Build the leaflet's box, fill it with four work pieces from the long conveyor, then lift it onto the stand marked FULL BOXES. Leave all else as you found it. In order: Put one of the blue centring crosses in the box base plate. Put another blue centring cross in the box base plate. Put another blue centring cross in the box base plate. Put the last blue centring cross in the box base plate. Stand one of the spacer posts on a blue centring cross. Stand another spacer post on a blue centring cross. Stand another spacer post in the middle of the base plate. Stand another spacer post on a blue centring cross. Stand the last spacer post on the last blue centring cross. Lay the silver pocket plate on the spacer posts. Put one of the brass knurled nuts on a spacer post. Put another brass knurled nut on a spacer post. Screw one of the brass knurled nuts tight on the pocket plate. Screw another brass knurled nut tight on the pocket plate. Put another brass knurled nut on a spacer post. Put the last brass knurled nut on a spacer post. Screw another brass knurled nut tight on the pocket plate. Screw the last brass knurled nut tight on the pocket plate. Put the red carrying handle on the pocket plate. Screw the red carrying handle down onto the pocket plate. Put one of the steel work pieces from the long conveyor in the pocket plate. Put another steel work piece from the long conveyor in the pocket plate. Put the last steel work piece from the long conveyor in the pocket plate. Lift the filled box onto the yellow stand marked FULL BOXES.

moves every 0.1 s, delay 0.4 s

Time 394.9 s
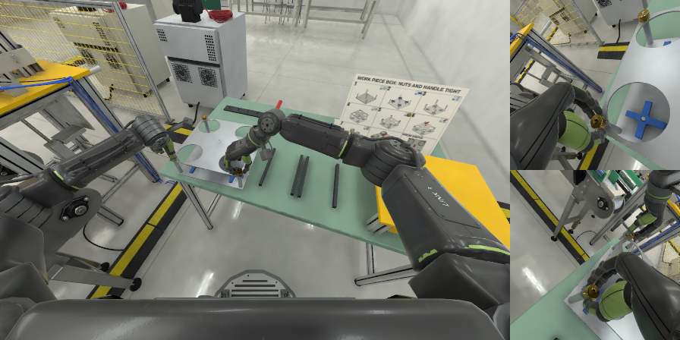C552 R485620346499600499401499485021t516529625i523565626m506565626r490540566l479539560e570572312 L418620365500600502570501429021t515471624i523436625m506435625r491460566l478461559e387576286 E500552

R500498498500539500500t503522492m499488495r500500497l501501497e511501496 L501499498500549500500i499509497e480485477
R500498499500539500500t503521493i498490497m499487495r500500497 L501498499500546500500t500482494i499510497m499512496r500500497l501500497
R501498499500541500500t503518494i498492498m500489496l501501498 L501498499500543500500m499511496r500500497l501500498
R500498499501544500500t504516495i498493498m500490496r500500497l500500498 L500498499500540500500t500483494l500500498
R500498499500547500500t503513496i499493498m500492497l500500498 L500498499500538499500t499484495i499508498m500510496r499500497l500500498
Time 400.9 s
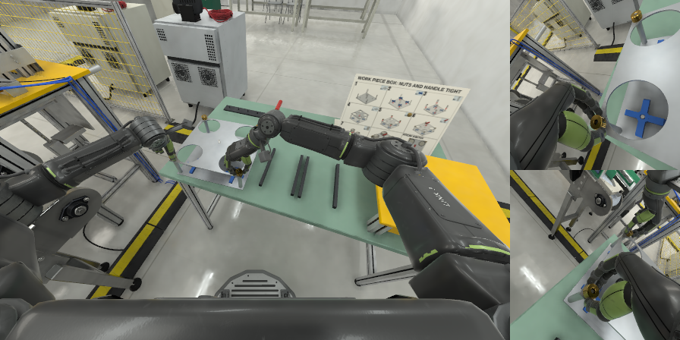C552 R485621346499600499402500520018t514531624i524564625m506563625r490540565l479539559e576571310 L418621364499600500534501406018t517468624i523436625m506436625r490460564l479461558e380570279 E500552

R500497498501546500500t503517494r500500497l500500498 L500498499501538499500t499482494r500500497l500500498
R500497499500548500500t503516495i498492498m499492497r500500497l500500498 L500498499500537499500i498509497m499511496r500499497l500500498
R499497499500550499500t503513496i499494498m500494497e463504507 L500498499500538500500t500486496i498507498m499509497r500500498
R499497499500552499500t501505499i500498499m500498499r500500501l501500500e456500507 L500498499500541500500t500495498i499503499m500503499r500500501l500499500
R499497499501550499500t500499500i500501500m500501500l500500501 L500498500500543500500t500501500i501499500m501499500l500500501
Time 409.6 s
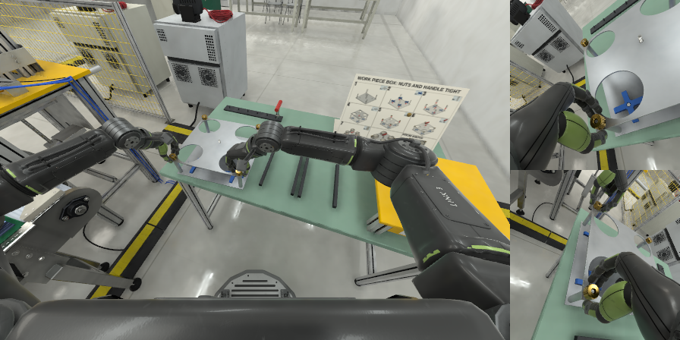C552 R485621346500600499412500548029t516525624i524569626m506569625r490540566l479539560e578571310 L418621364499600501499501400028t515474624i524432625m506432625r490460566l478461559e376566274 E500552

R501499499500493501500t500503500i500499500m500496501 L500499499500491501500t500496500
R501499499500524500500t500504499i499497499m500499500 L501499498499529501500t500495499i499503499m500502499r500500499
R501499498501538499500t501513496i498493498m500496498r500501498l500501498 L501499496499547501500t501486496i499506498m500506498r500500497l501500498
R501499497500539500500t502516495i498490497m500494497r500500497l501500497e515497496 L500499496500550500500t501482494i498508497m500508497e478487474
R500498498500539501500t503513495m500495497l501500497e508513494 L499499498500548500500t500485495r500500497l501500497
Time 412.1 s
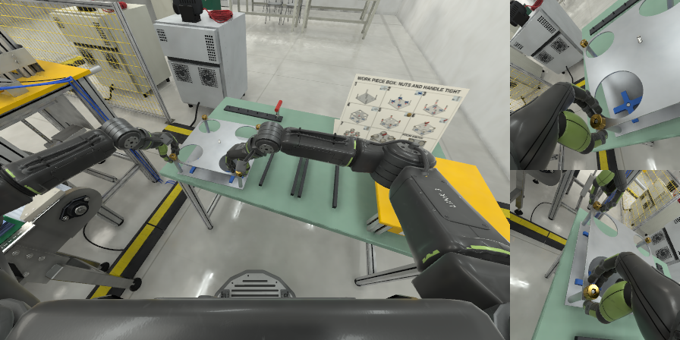C552 R485621346499600500413500549028t515525624i524569626m506568625r490540564l479538557e578572310 L418621364500600501498501400028t516475624i524432625m506432625r491461563l478461558e376566274 E500552

R500499499500490501500t500503500i500499499m500496500 L501499499499487501500t500497500i500503500m501500500
R501499499500524500500t501507498i499495498m500498499r500500499 L501499498499528501500t500497501e485491485
R502498498501539499500t502517495i499492498m500494498r500500497l500500497 L500499496500548501500t500498500m500503499
R501498497500539500500t503520493i498488497m500493497l501500497 L500498496500550501500t500490497i499505498m499507498r500500498l501500498
R500498498500539500500t504518494m500492497r500500497e508505496 L500499498500548500500t500484494i498510496m499510496r500500497
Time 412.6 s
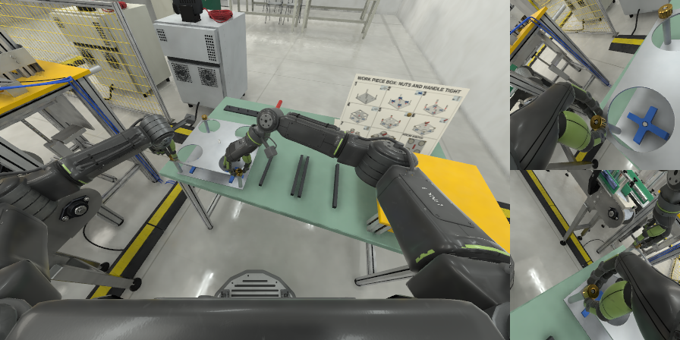C552 R484621346498600499401498488020t515529625i524564625m506564625r490540566l479539559e571573311 L418621365500600502569501427020t516471624i524438626m506435626r490460566l478461559e386573285 E500552

R500498499500540500500t505517495i498488497m499491497r500500497l501501498 L500499498500544500500t499489496i499510497m500508497r500500497l501499497
R500498499500543500500t505515495i498489497m499492497l500500498 L500498498500541500500i499508497r500500497
R500498498500546500500t504514495i499490497m500494497r500500497l500500498 L499498499500539500500t500488496r500500497l501499498
R500498499501548500500t504513496i499492497m500496498l500500498 L499498499500538500500r500500497l500500498
R500498499500550499500t503511497i499492498e465506506 L500497499501538500500t500489496i499507498
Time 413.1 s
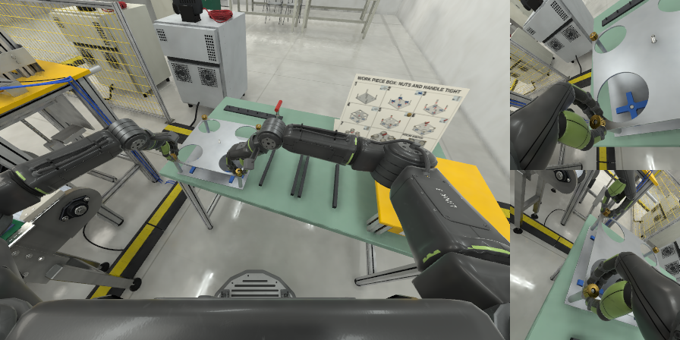C552 R485621346499600499413500550016t513532624i524563625m506562625r490540562l479539556e578571310 L418621364499600501497501400016t516468624i523438625m506436625r490460564l479461558e377568275 E500552

R499497499500551499500t502506499i499497500m500498500 L500498500500540499500t500495499i499504499m500503499r500500499
R499497499500551499500t500501500i500501500m500500501r500500501l500500501e453505504 L500498500500543499500t500501500i500499500m500499500r500500501l500500501
R500497499500539499500t500499500i500503500m500502500 L500497500501535499500t499502500i500498500m500497500
R500498499500518499500t501497500i500505500m500504500 L501497500t499504500i500496500m500496500
Rt502497499i500505500m500504499 L502497499500504500500t499503500r500500501
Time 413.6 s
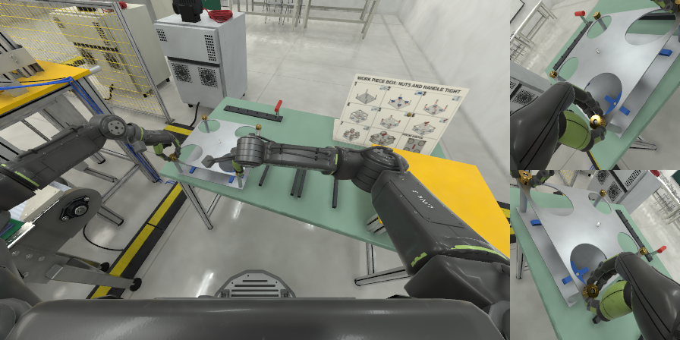C552 R485622346498600499492501600017t513530624i524563626m506562625r490540559l479540553e564577311 L418622364499600501426500433017t517469624i524438625m507436625r490460560l479460554e378568277 E500552

hold
Rt501499500r500500501l500500501 Li500498500m500499500r500500502l500500502
Rt501499501m500501501r500500502l500500502 Lt499501500i500498500r500500502l501501502
R501499499500496500500m500501501r500501503 L501499500500496500500r500500502l501501503
R501499499500478500500r500501503l500500502 L501499499500480500500r500500502l500500502
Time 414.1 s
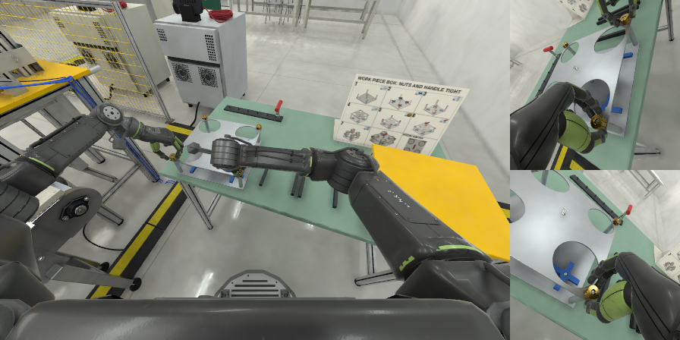C552 R485621346498600499527501596025t514527624i524568626m506566625r490540560l478540554e555578311 L418621364500600502409501459025t516473624i524434625m507432625r490460561l478460555e383569283 E500552

R502499499500460500500m500501500r500500502e536491500 L501499498500464500500t500501500r500500502l500500502e484492480
R502498498501451501500t500499500r500500502l500500502 L502498498500460500500
R502498498501450501500 L503497499500462499500r500500501
R502499499500451500500r500500502 L502499499500463499500
R501500500500451501500l501500501 L501500499500462499500
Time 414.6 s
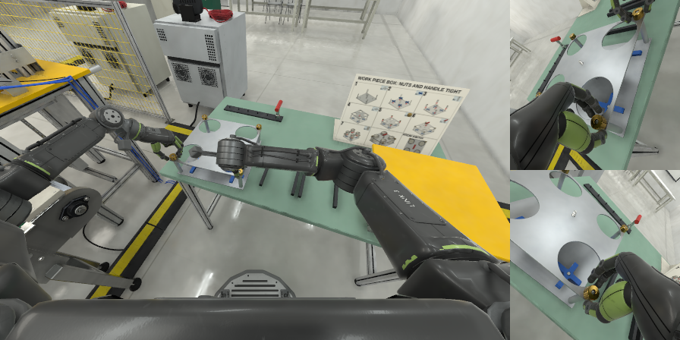C552 R485621346499600499505501600028t515526625i524569626m506568625r490541564l478540557e558578311 L418621364499600501419500441028t515474624i524432625m507431625r490460564l479461559e381569280 E500552

R501499500500455501500l501499501 L501500499500461500500
R501498500500459501500 L502499500500459500500
R501498499500460501500 L502498501500454500500
R501498500500461502500t501504500i499495500m500496500 L501498501500449500500t500498500i500503500m500504500
R501498500500460502500t501506500i499494500m500495500 L501498501500447500500t500497500i500504500m500505500e524511530
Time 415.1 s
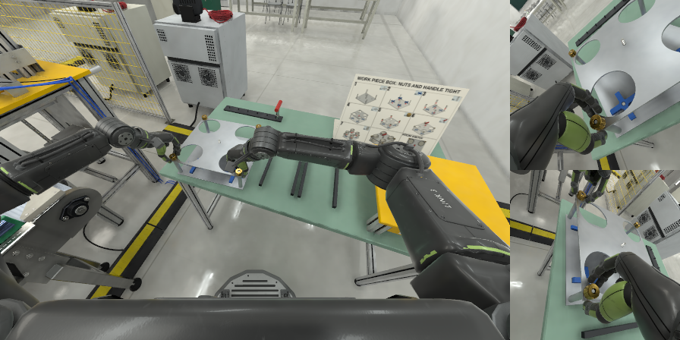C552 R485621346500600499420500560029t514525625i524569626m506569625r490540566l479540559e577572310 L418622364499600501485501401028t515475624i524432625m507431625r490460566l479461559e376566274 E500552

R501499499500460501500i500494500m500495500 L500499500500450500500i500504500m500505500
R501499499500485501500t500501500i500498500m500499500 L500498500500482501500t500497501i500504500m500504500
R501499498500519500500t500506498i499495498m500498498r500500498l500500499 L501499498499524501500m499500500
R502499498500537499500t501513496i499493498m500495498r500500497l500500497e520490497 L501499496499546501500t500501500i499500500m500501499e476488474
R501498498501539500500t501510497m500496498 L500498496500550501500t500493498i499502499m500505498r500500499l500500499e478486474
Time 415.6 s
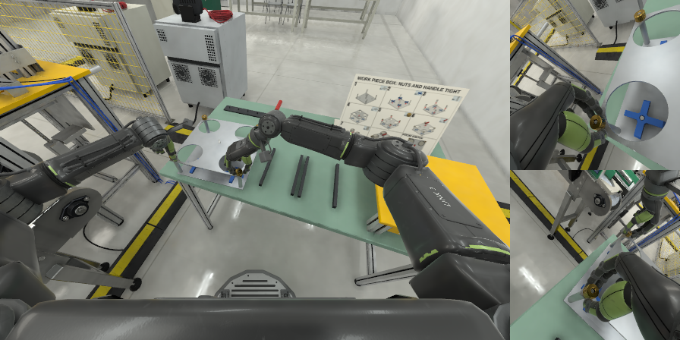C552 R485621347499600499400499498021t515529625i524565626m506565625r490540566l479539559e574572311 L418621365501600502562501421023t515472624i524435625m507435626r490460566l479461559e383570283 E500552

R501498499501538500500t503512496i499492497m500494498r500500497l501500497e508502497 L500498498500548500500t500485495i499507498m500509497r500500497l500500497e484489479
R501498499500538500500t504515495i498491497m500493497r499500497 L501499499500545500500t501481494i499510497m499511496l501500497
R501498499500541500500t504514495l501501498 L502498499501541500500r500500497e495490495
R500498499500544500500r500500497l500500498e484513501 L501498499501538499500i498509497m500510496r500500497l501499497
R500497499500547500500t503515495i498490497l500500498 L501498499500537499500t501484495
